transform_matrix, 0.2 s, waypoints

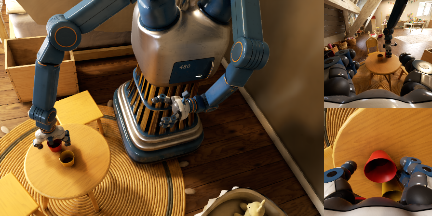R 199 -585 372, 0 0 -100, 0 100 0, 83, tips 0 -54 116, 16 52 117, -15 52 118. L 290 -158 594, 0 -100 3, -100 0 0, 84, tips 0 54 116, 15 -53 118, -15 -52 118. Camera 828 -483 1417, -53 32 -79, 33 93 15
right matrix: -1.000 0.000 -0.002 0.199 0.000 1.000 -0.001 -0.585 0.002 -0.001 -1.000 0.372; gripper: 0.083; thumb: 0.000 -0.054 0.116; index: 0.016 0.052 0.117; middle: -0.015 0.052 0.118
left matrix: 0.001 -1.000 0.000 0.290 0.033 0.000 -0.999 -0.158 0.999 0.001 0.033 0.594; gripper: 0.084; thumb: 0.000 0.054 0.116; index: 0.015 -0.053 0.118; middle: -0.015 -0.052 0.118

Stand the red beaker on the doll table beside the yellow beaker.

right matrix: -1.000 0.000 -0.001 0.199 0.000 1.000 -0.001 -0.585 0.001 -0.001 -1.000 0.372; gripper: 0.086; thumb: 0.000 -0.055 0.116; index: 0.016 0.054 0.117; middle: -0.015 0.054 0.117
left matrix: 0.001 -1.000 0.000 0.290 0.034 0.000 -0.999 -0.158 0.999 0.001 0.034 0.594; index: 0.015 -0.052 0.118
